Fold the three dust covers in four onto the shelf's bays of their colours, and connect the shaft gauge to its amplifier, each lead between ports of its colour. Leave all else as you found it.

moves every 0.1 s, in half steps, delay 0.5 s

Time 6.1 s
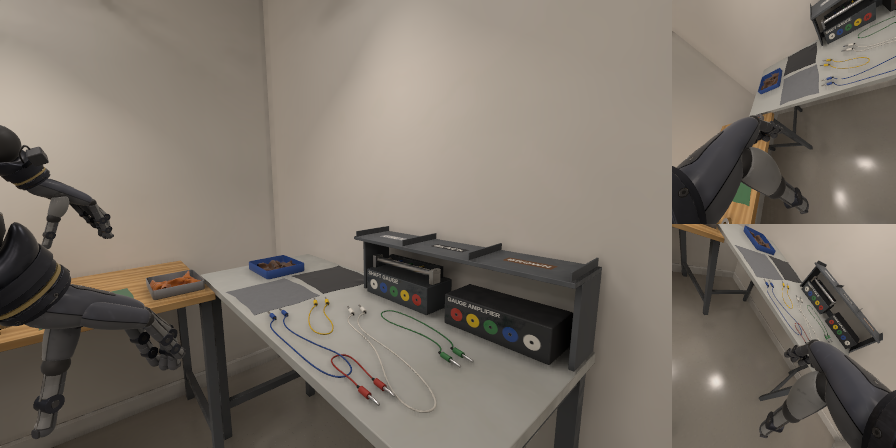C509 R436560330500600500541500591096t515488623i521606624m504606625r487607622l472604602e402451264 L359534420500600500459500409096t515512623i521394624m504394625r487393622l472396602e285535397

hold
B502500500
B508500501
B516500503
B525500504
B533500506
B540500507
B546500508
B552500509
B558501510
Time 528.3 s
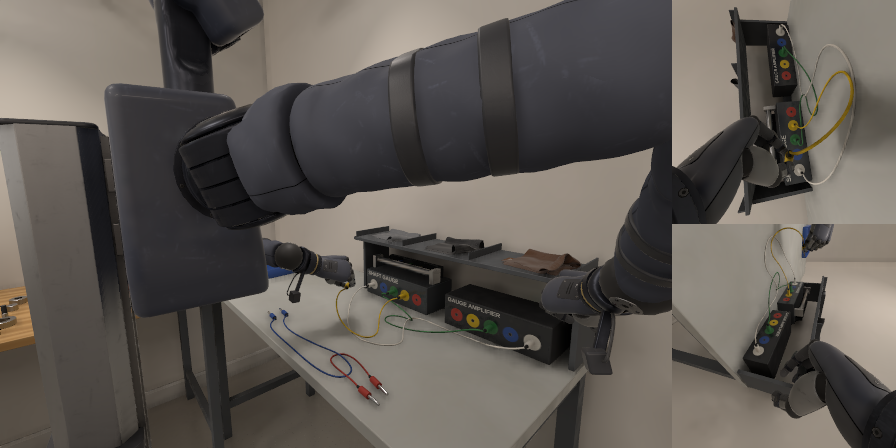C509 R605569379567561541448500586012t514528624i515566625m507543574r490540566l478539560e551490288 L508584476529561573405512529000t515463624i516442625m507455563r490457556l478458551e403550490

L540498469497514494500
L540500472498516496500t503467483i507533482
L540500475498516496500
L540500472497514497500
L540500472497514497500
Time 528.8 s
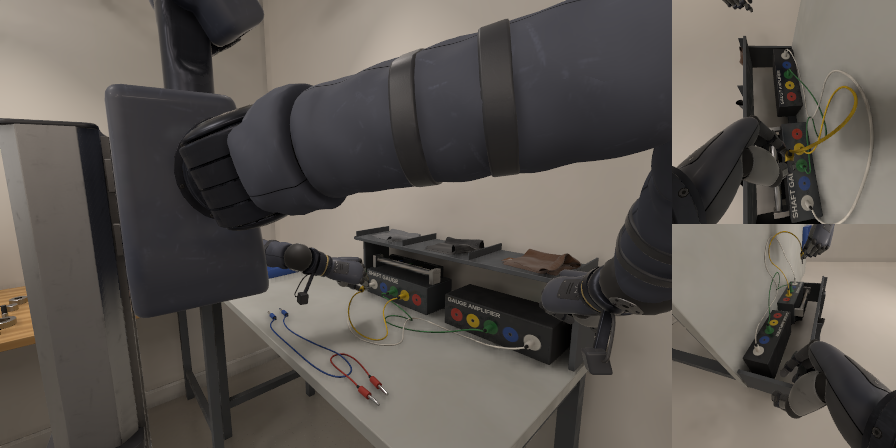C509 R605569379567561541448500586012t514528624i515566625m507543574r490540566l478539560e550490288 L519584467541561567410515541000t517463624i516442625m507455563r490457556l478458551e411554489

L540498472498516496500
L539498473498516496500
L539498473497514497500
L539500473497514497500t502467484e535498500
L537500475498514496500e535496500
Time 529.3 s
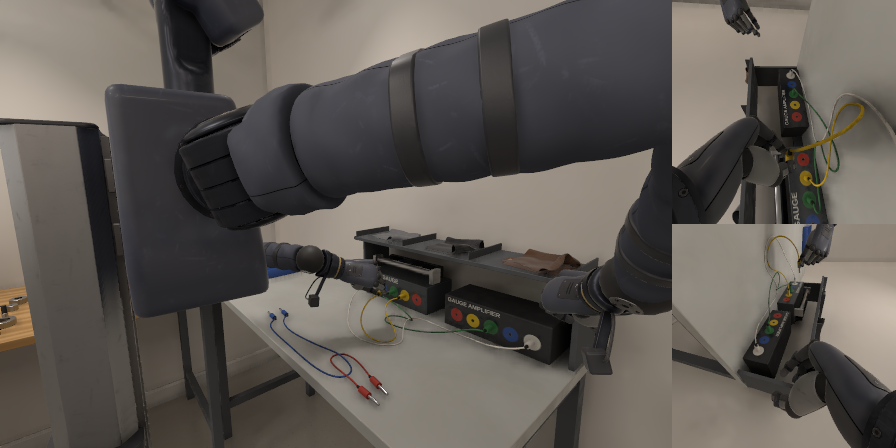C509 R605569379567561541448500586012t514528624i515566625m507543574r490540566l478539560e551490288 L531584460552561560417519552000t518463624i516442625m507455563r490457556l478458551e419556487

L537500475498514496500
L539498476497512497500
L542500476497510497500
L546504477497508497500
L546508477497508497500
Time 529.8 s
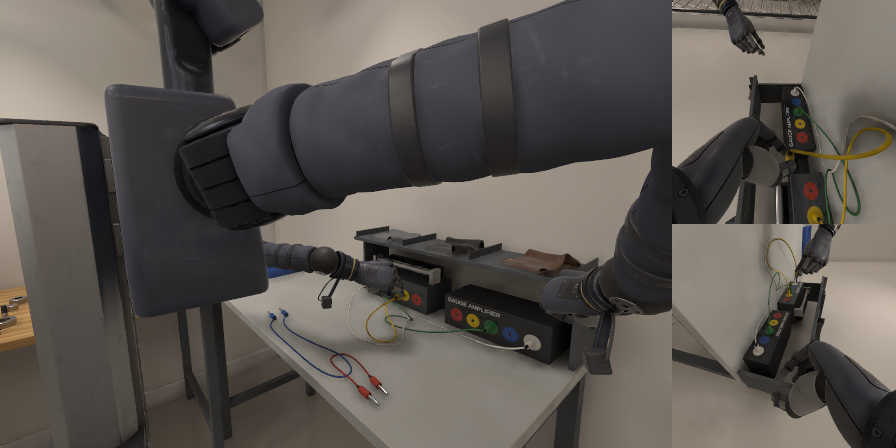C509 R605569379567561541448500586012t514528624i515566625m507543574r490540566l478539560e550490288 L542584452561560551425522563000t518463624i516442625m507455563r490457556l478458551e428557486

L546510477497508497500t501467484
L546510477499508499500
L545510479499508499500
L539510482497508497500
L536510485497506497500
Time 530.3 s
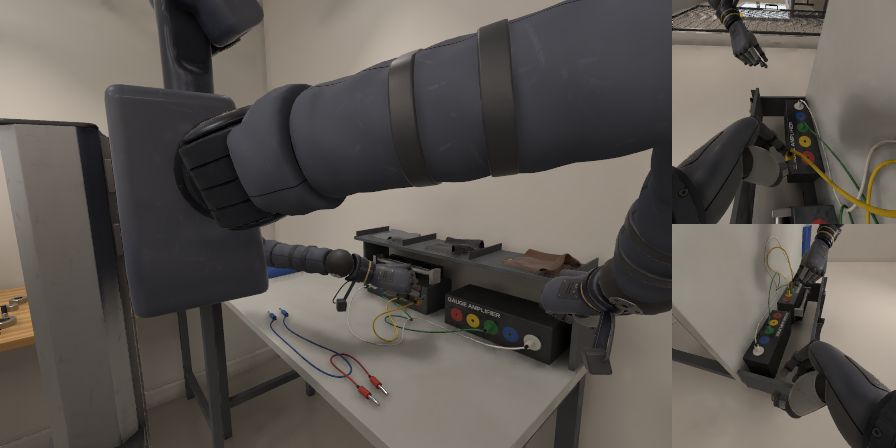C509 R605569379567561541448500586012t514528624i515566625m507543574r490540566l478539560e550490288 L554584445567559544432526569000t517463624i516442625m507455563r490457556l478458551e438558484

L532510486499506499500
L528512491499506499500
L524514495497508497500
L520516499
L514518502499504499500
